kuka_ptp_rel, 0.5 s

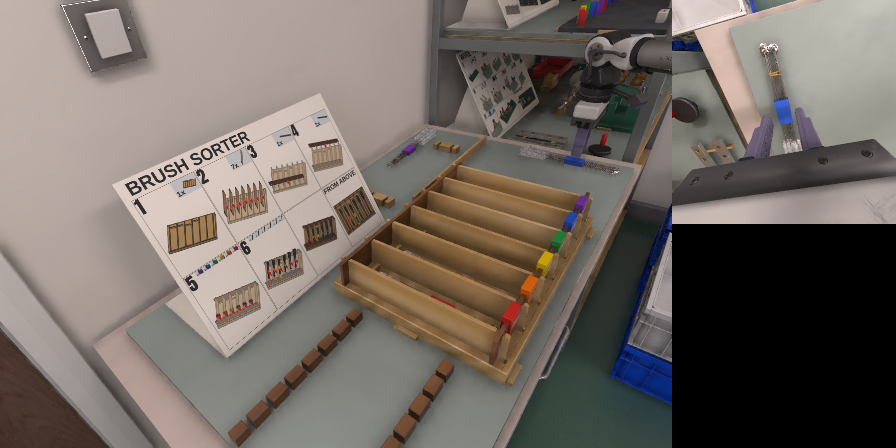R joints 92 95 -97 65 -83 85 -29, 563 -562 856, 1 -1 -100, -1 100 -1, 32. Torso joints 594. Base. Camera 404 451 1308, 58 -58 -58, -75 -65 -10

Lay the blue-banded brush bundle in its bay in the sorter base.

PTP_REL {A1 -0.61, A2 -1.80, A3 -1.20, A4 -0.84, A5 -0.92, A6 -1.47, A7 0.30}
